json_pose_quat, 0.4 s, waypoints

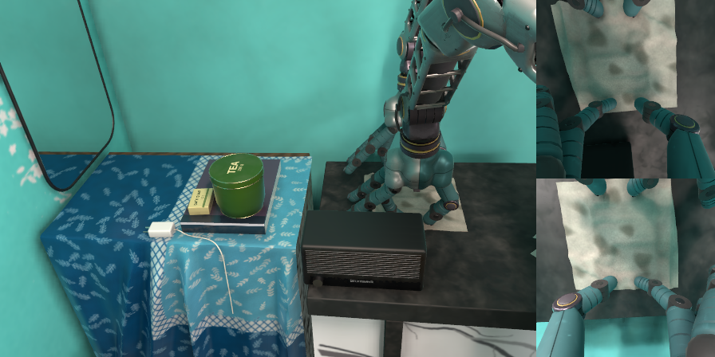R 332 -759 967, 0 21 -98, 100 -6 -1, 36, tips 0 -33 232, 37 164 207, 0 31 234, -37 165 206. L 328 -566 967, -4 -20 -98, -99 10 2, 37, tips 0 34 231, 37 -158 212, 0 -32 234, -37 -164 207. Camera 445 443 1770, 20 -81 -56, -98 -17 -10
{"right": {"position": [0.332, -0.759, 0.967], "rotation": [0.076, -0.726, -0.680, -0.072], "gripper": 0.036, "thumb": [0.000, -0.033, 0.232], "index": [0.037, 0.164, 0.207], "middle": [0.000, 0.031, 0.234], "ring": [-0.037, 0.165, 0.206]}, "left": {"position": [0.328, -0.566, 0.967], "rotation": [0.082, 0.666, -0.738, 0.064], "gripper": 0.037, "thumb": [0.000, 0.034, 0.231], "index": [0.037, -0.158, 0.212], "middle": [0.000, -0.032, 0.234], "ring": [-0.037, -0.164, 0.207]}}

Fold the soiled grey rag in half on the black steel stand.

{"right": {"position": [0.330, -0.758, 0.964], "rotation": [0.080, -0.726, -0.679, -0.071], "gripper": 0.023, "thumb": [0.000, -0.026, 0.232], "middle": [0.000, 0.025, 0.234]}, "left": {"position": [0.326, -0.566, 0.962], "rotation": [0.085, 0.666, -0.739, 0.059], "gripper": 0.028, "thumb": [0.000, 0.029, 0.232], "index": [0.037, -0.164, 0.206], "middle": [0.000, -0.027, 0.235]}}
